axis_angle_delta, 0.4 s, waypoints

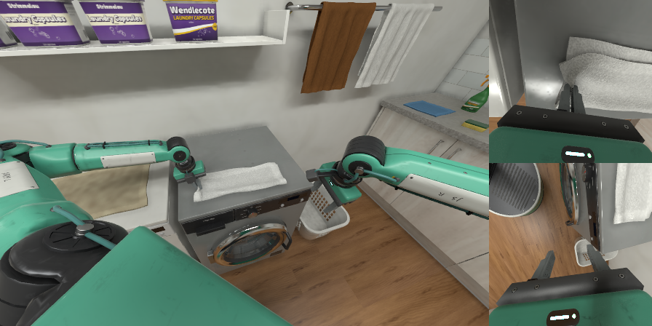R 515 -30 993, 12 14 -98, 70 69 18, 65. L 432 427 880, 10 -11 -99, 67 -73 15, 4. Head 28 42. Camera 128 41 1426, 65 35 -67, 47 -88 0

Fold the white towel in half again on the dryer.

right position: 0.0 0.0 0.0
left position: 0.0 0.0 0.0; gripper: 4.6
